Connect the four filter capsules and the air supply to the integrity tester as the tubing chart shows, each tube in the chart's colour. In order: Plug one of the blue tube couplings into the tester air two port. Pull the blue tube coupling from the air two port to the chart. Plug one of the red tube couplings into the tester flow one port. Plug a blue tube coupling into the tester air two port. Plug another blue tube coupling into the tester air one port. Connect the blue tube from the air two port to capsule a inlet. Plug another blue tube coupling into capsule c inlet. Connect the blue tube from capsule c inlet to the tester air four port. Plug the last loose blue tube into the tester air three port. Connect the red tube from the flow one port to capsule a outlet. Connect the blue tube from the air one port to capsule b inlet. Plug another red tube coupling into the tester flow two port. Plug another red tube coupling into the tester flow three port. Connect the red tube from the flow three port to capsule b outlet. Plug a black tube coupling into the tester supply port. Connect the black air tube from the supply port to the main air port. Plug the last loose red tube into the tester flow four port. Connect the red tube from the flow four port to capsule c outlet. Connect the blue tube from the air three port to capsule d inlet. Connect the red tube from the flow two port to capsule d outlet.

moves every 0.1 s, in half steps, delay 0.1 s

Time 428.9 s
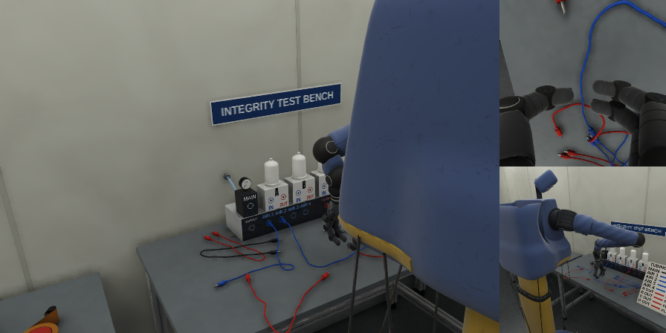C519 R569680565512599507448501586024t500476658i515522660m485523660e645563610

R500550496500504500500e486494503
R500536496
R502522498
R502514498
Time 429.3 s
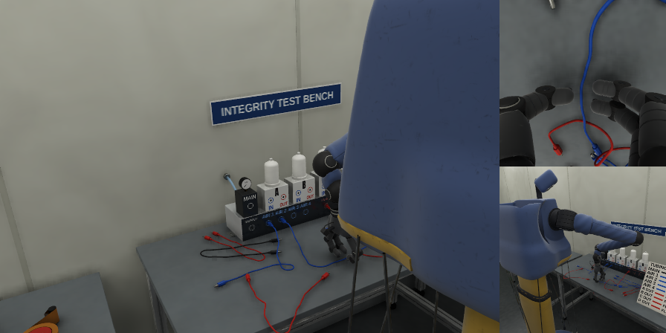C519 R569691565513599507451501587024t500476658i515522660m485523660e640562610

hold
hold
hold
Rt500506500i500497501m500495500
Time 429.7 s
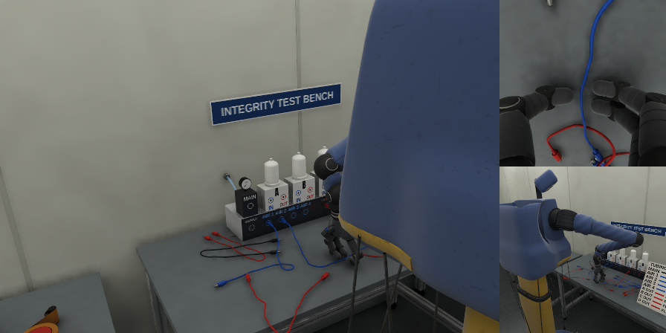C519 R569693565512599507451500587024t500476658i515522659m485523660e641563610

hold
Ri500497501m500495500
Rt500503500i500497501m500495500
Rt500502500i500497501m500495500
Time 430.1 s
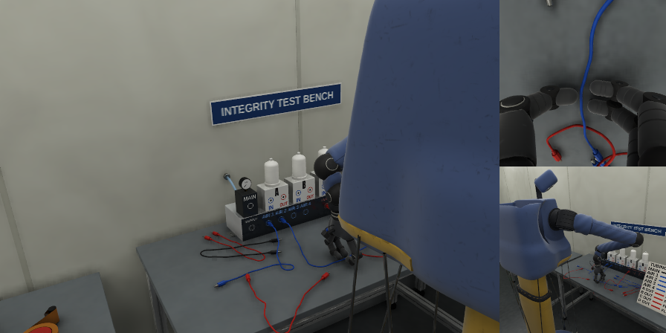C519 R569693565512599507451500587014t500482658i515519659m485518660e641563610

Rt500503500i500497501m500495500
Rt500503500i500497501m500495500
Rt500504500i500497501m500495500
Rt500504500i500497501m500495500
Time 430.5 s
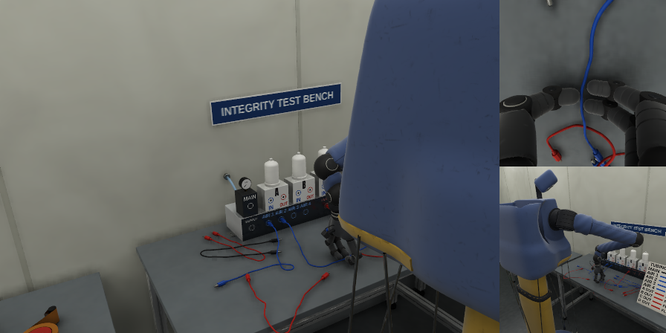C519 R569693565512599507451500587006t500485659i515515659m485512660e641563610

Rt500504500i500497502m500495500
Rt500504500i500497502m500494500
Rt500505499i500496501m500494499
Rt500500499i500496501m500494499
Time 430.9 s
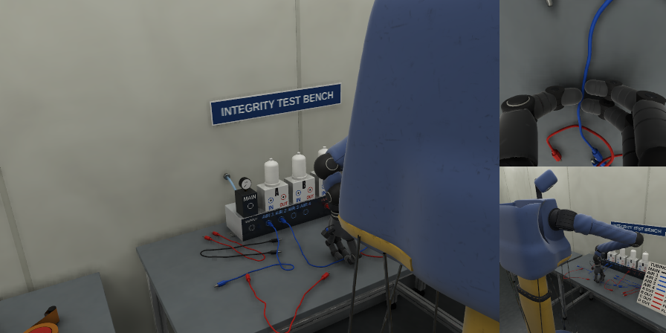C519 R569693565512599507451500587000t500488660i515512660m485508662e641563610

Rt500500499i500495501m500498499
hold
Ri500495500
Ri500495500
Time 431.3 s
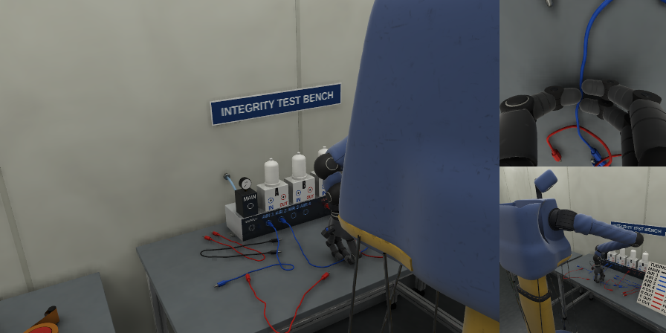C519 R569693565512599507451500587000t500486660i515508660m485507662e641563610

Ri500500501m500498498
Rt500509495i500496497m500492495
Rt500515490i500490494m500487492
Rt500520486i500486491m500483489
Ri500486492
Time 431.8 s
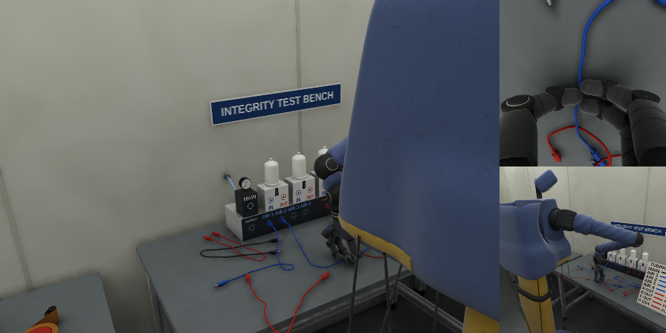C519 R569693565512599507451500587000t500489658i515506659m485504660e641563610

R500496496
R498474496500496500500e497478508
R493446495500492500500e482446520
R483424486502480500500t500516489i500487493m500487492e468434525
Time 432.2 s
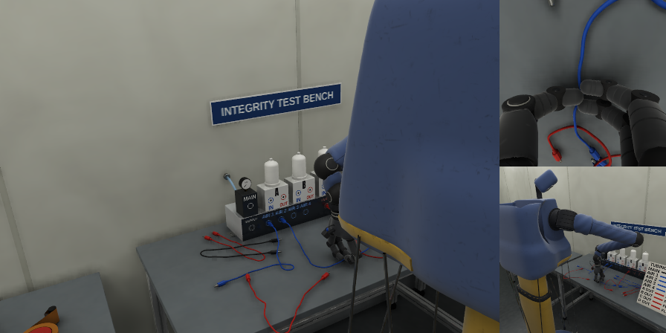C519 R569692565512599507450500587000t500489658i515506659m485504659e641562611

R471420475500470500500t500514491i500489494m500488493e456442518
R456440458500466498500t500516489i500487493m500486492e417446516
R439466446500466498500t500518487i500486491m500485490e376446510
R432490436500470498500i500486492e361460499
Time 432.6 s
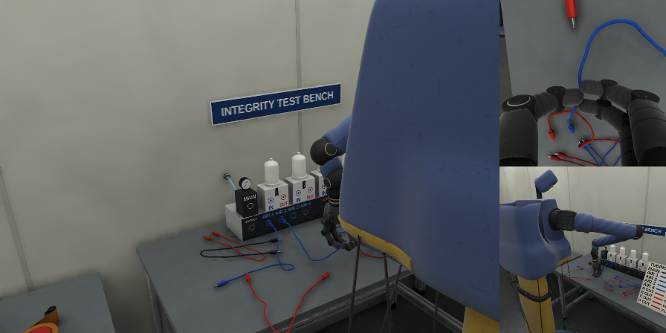C519 R564678561510599509435499576000t500489658i515506659m485504660e629549615

R430504436500476498500t500517488e378490487
R434520438500478498500t500515490i500488494m500487492e400520479
R440532441500480500500t500512492i500491495m500490494e417536474
R453536454500486500500t500509495i500493497m500492496e442536477
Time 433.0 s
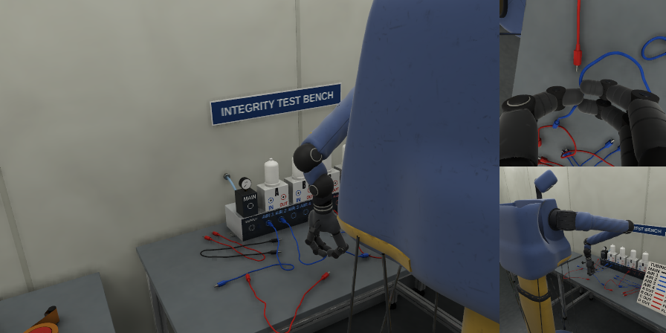C519 R549679548509599511422500562000t500489658i515506659m485503660e602546612

R467532465500490500500t500510494m500492495e462534482
R480518480t500512493i500491496m500490494e483518492
hold
Rt500509495i500493497m500492496
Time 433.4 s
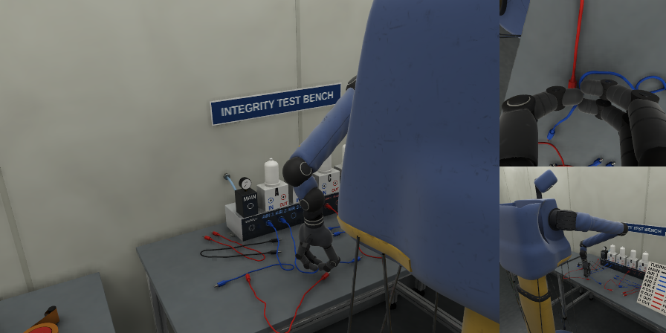C519 R542685541509599512417501556000t500489659i515506659m485504660e591553608

Rt500509494
Rm500492495
Rt500508495i500494497m500494496
R500496498t500498505i500506506m500506505
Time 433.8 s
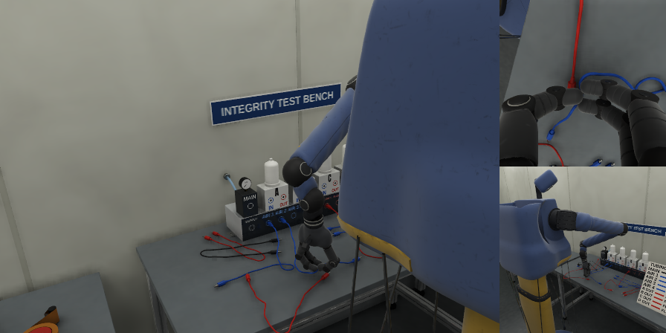C519 R542685541508599512417500556000t500489659i515506660m485503661e591553608

R500492498t500480512i500523511m500528513
R500488496t500467514i500533513m500535512
R500486496t500467511i500535512m500536511
R500486498t500480505i500522507m500521505
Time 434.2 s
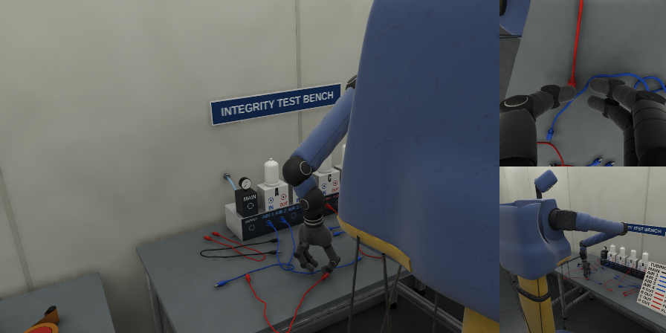C519 R542684541508599512417500556030t500472670i515524670m485525672e591552608

R500488498t500493502i500510503
R500492498
R498490496
R498482496
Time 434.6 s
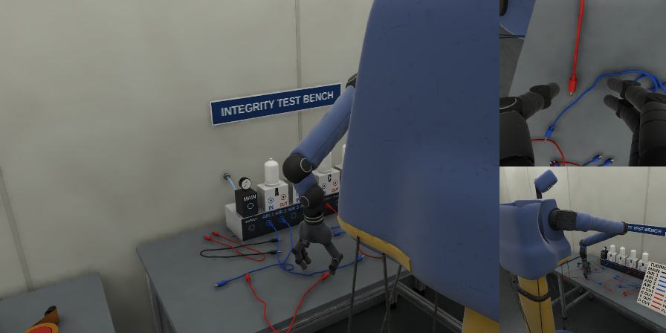C519 R542682541508599512417500556070t500453676i515545677m485545677e591551608

R500472498
R500462498e503466512
R500456498500498500500e487440511
R500456496e479434508
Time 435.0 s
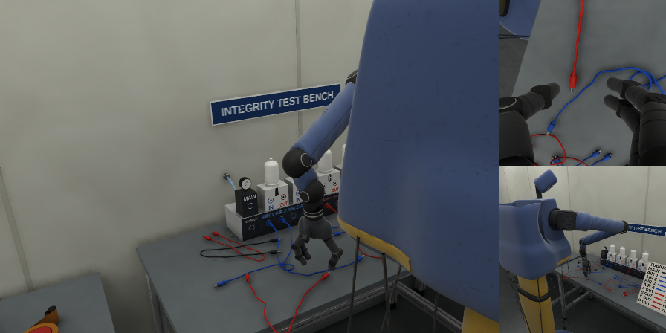C519 R541677541508599512417500556070t500453676i515546677m485545677e591547609

R498462496500500500500e488452505
R500480498e502480504
Re508496503
hold
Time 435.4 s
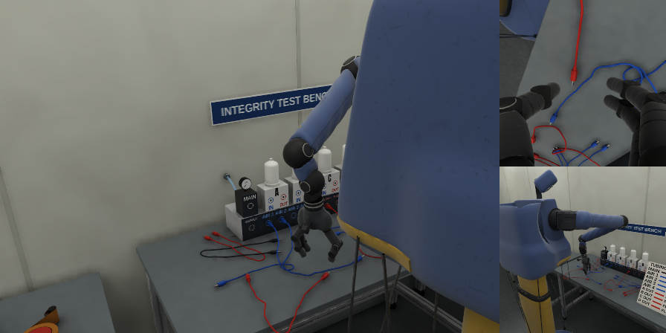C519 R541670541508599512417500555070t500453676i515546677m485545677e587537610

hold
R519500508500506500500t500504493i500494491m500494491
R540504520500510500500t500509488i500488483m500488483
R568508536500516500500t500511484i500489485m500489485
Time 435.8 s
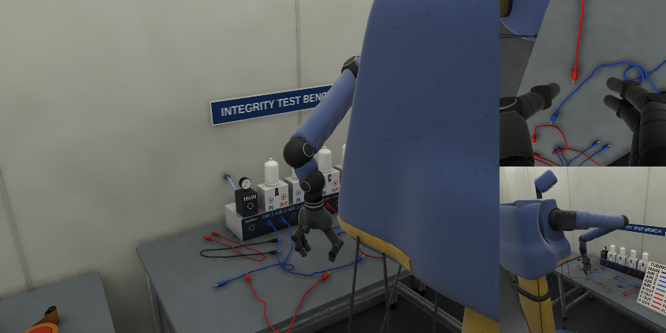C519 R543671542508599512418500557067t500454674i515544675m485544675e589537611

R585510546500522500500t500510489i500490491m500490491
R597512553500526500500i500490497m500490497
R597512553500524500500i500494499m500494499
R589512548502522500500t500502500i500495500m500495500
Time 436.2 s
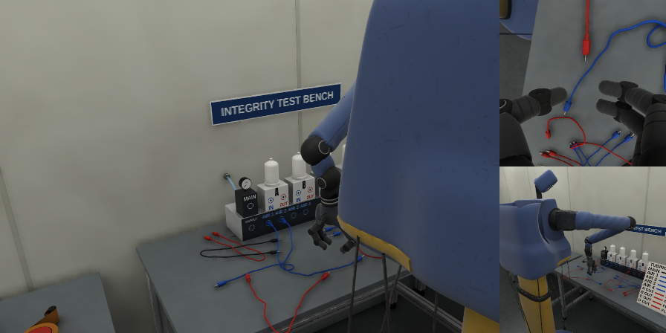C519 R559673551509599510427500568039t500468659i515529660m485529660e611538616

R576510539502520500500t500505500i500496500m500496500e609494506
R557506529500516498500t500504500i500500501m500500501
R536502521500510498500t500506498i500498499m500498499
R519500508t500502500i500499500m500499500
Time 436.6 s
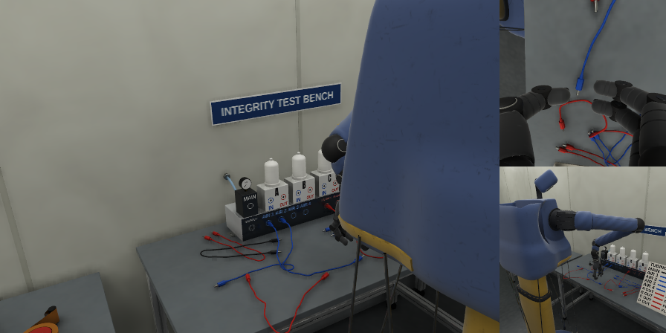C519 R576675560511599509437500578030t500472658i515524660m485524660e633537617

Rt500503499i500496499m500496499
Rt500508497i500491497m500491497
Rt500502500i500499500m500499500
R500498498t500500502i500502501m500502501
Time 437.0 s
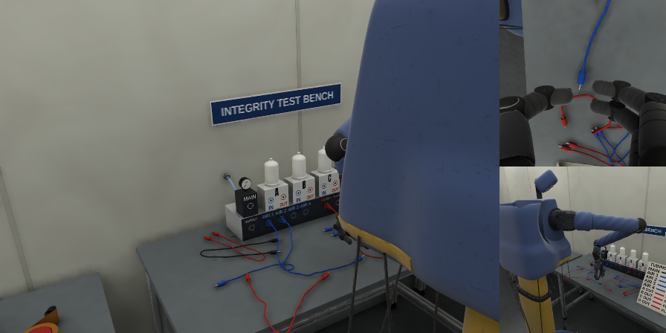C519 R578676562511599509439500579022t500476657i515520659m485520659e636537617

hold
Rt500498501
Rt500499500
hold
hold
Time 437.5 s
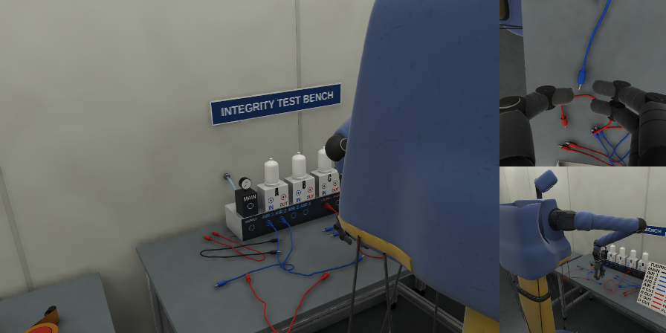C519 R578676562512599509439500579024t500476659i515522660m485522660e636537617

R497520494500504500500
R497542494500510500500
R497558494500512500500e521564486
R497560494500510502500e524568482
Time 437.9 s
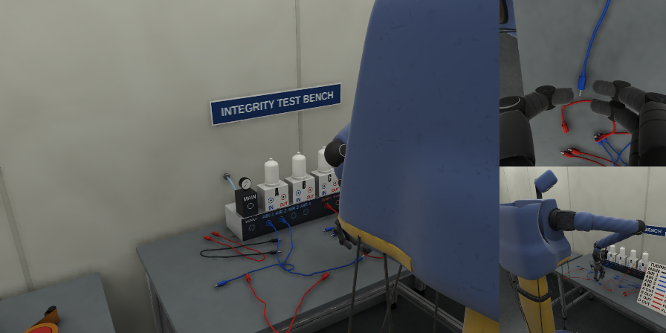C519 R578682561512599508442501582024t500476658i515522660m485522660e636541617

R499550494502506502500e519552486
R498536496e507530491
R498522496
R500514496
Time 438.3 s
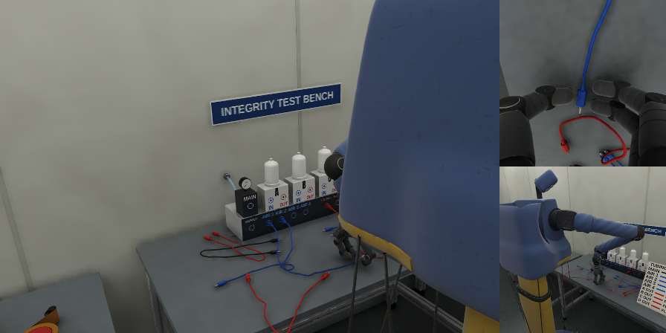C519 R578692561512599508445500584024t500476658i515522660m485522660e638552614

R500506496
R500502498
Ri500501502
Ri500502502
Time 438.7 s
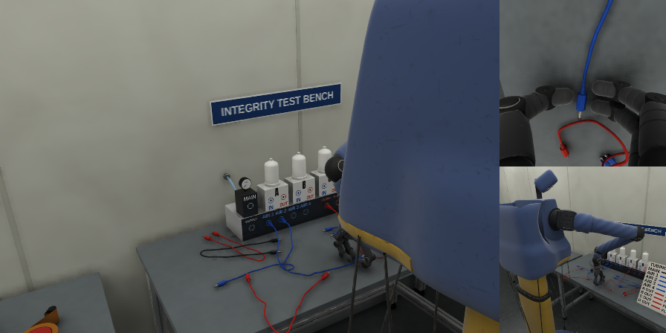C519 R577693561512599508445499584023t500476658i515521658m485522660e638553614

hold
R500500496502500496500i500503503e498510498
R502498496503500494500e491518495
R500498496503500492500e493526493
R495500492503500494500i500503503e512556481
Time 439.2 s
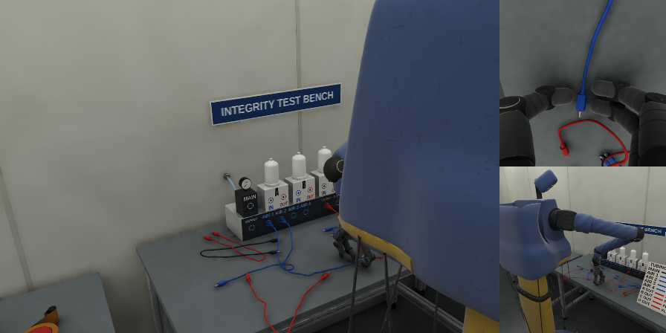C519 R577693561513599509445500584023t500476658i515521659m485522660e637555613

R495502492503498494500i500503503e537588466
R504502498503498494500i500504503e552598457
R506502501503500494500i500504504e537568468
R506502501
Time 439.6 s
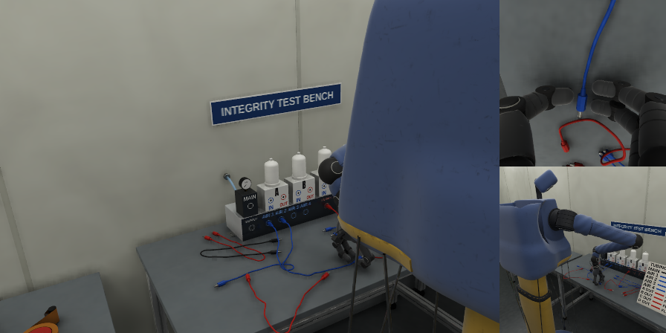C519 R577693561517598511445500583024t500476658i515522659m485522660e644569608

hold
hold
Ri500505504
hold
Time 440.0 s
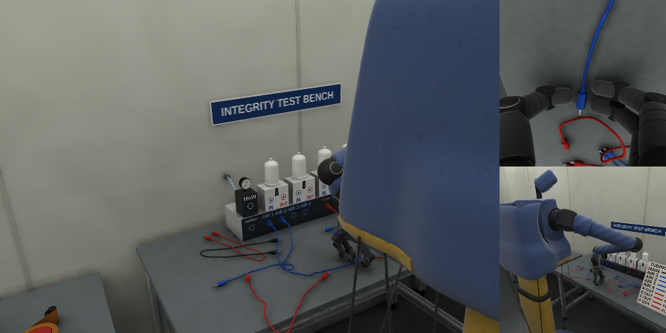C519 R578693561518598512445500584023t500476658i515521659m485522660e645572606

Rt500504500i500500503m500497500
Rt500505500i500497501m500495500
Rt500505500i500496501
Rt500504500i500496501m500495500
Rt500503500i500496501m500495500
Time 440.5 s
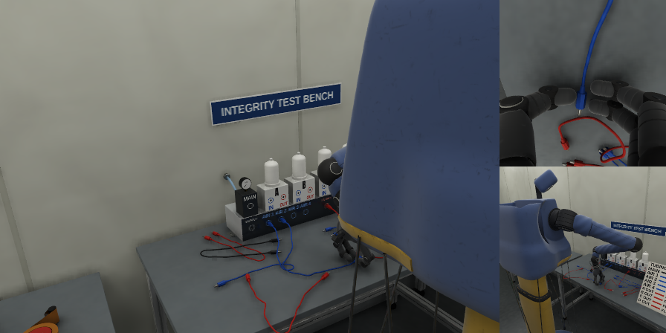C519 R578693561518598512445500584016t500480658i515519659m485518660e645572606

Rt500503500i500497501m500495500
Rt500503500i500497502m500495500
Rt500498500i500497502m500501500
Ri500497502
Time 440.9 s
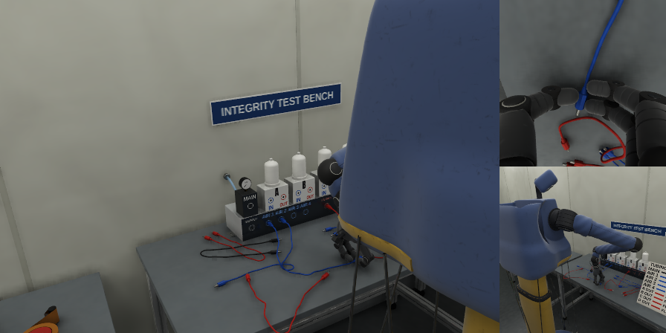C519 R578693561518598512445500584008t500483659i515514658m485514660e645572606

Rt500503498i500500501m500497498
Rt500512494i500495497m500490496
Rt500514493i500493496m500488495
Rt500513493m500489495
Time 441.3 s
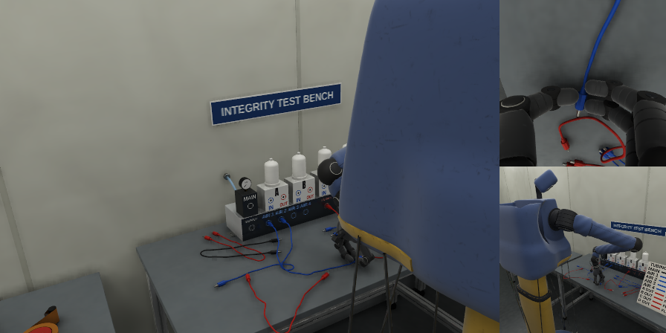C519 R578693561518598512445500584006t500485658i515512658m485513659e645572606

Rt500513493i500492497m500489495
Rt500513492i500491496m500488494
Rt500514492m500487494
Rt500514491i500490495
hold
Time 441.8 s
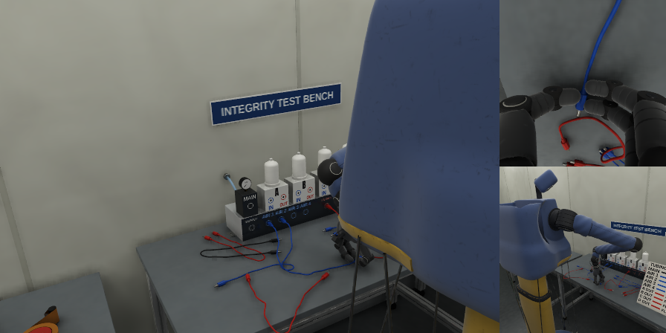C519 R578693561518598512445500584005t500485658i515512658m485513660e645572606

Rt500515491i500489495m500486493
hold
Rt500516490i500488494m500485492
hold
Rt500517489m500484492
hold
Rt500518488i500487493m500484491
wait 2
R498476502500496500500e501478510
R493448509500490500500e496454520
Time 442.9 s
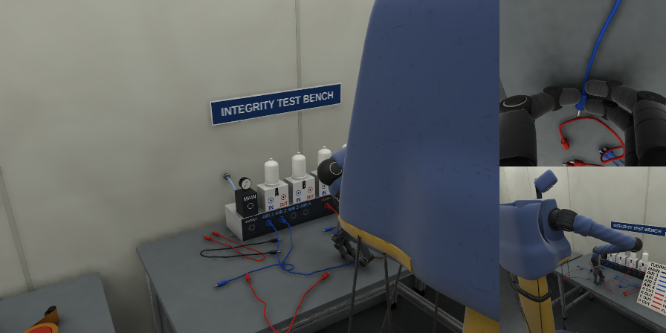C519 R578693561518598512445500584005t500485658i515512659m485512660e645572606

R464428525500468504500e486438525
R438426542501446506500t500517489i500487494m500484492e488440523
R419430554501430508500t500519488i500486493m500483491e498446518
R415438560501426508500e509452515
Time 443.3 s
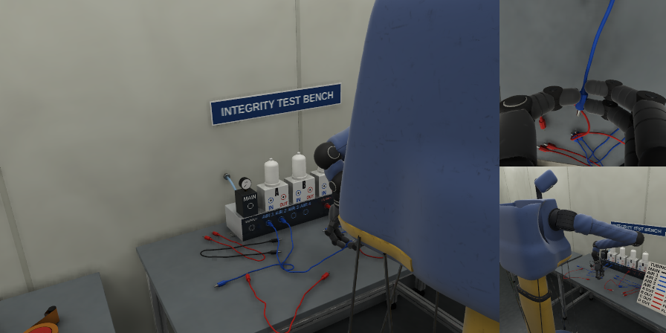C519 R569679568511598516424498565004t500485659i515512659m485512660e642562611

R415444560499426508500i500486492m500482490e517454512
R415446558499426508500t500519487
R413444560499424508500
R413444560499424506500
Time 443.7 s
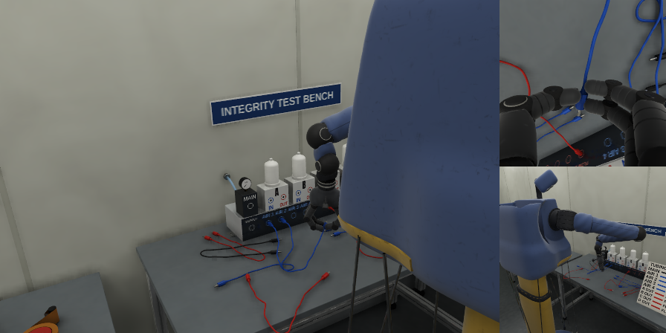C519 R551668581497598517402494517004t500486659i515512659m485512660e643552614

R410440565496424504500e505460510
R408440565496422504500e495456511
R410446563490430501500e473458511
R417452560484444496500e447466509
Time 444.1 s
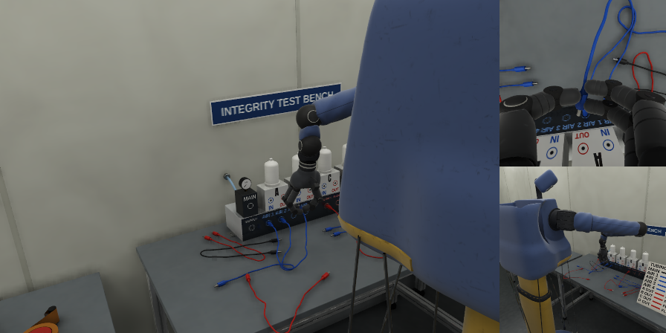C519 R531656595487599510408492462004t500486659i515512659m485512660e641543616

R431472557483464494500e438478506
R447496551489480495500
R464512544496492496500
R475516535
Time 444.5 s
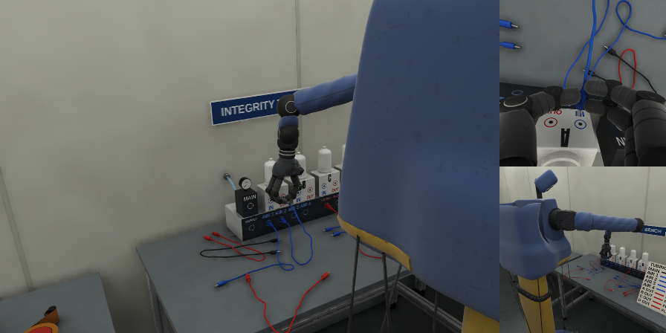C519 R518653607491600497419491443004t500486659i515512659m485512660e630538617

R486512521t500518488i500487492m500483491
R495504509t500515491i500490494m500486493
Rt500514491
hold
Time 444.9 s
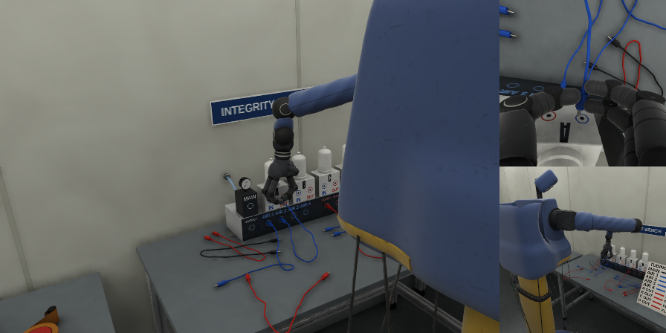C519 R515655611491600497419491443004t500485659i515512659m485512660e625539617

hold
R496498498
R488502501
R484504502
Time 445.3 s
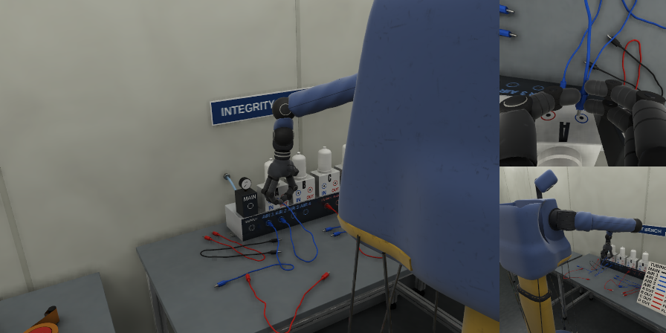C519 R515656611491600497419491443004t500485659i515512659m485512660e625539617

R482504502
R484502503
R490502505
R496504504
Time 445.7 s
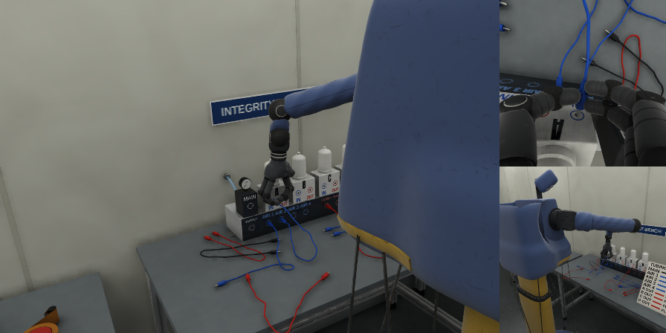C519 R512657612491600497419491443004t500485659i515512659m485512660e622540616

R496504502
R496502502
R496502502
R496500500
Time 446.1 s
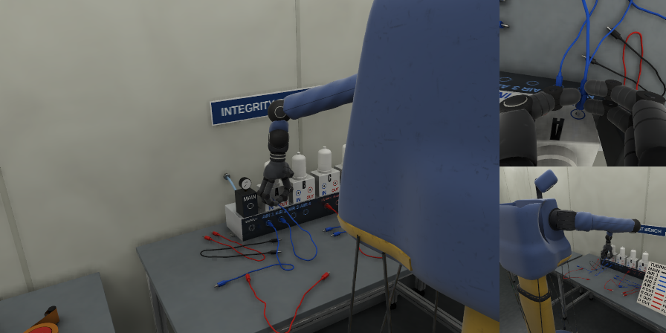C519 R511658614491600497419491443004t500485659i515512659m485512660e621541616

R496498500
R496496502t500516489i500488493m500485492
R494494505t500518488i500487492m500483491
R495494507t500520487i500485492m500482490
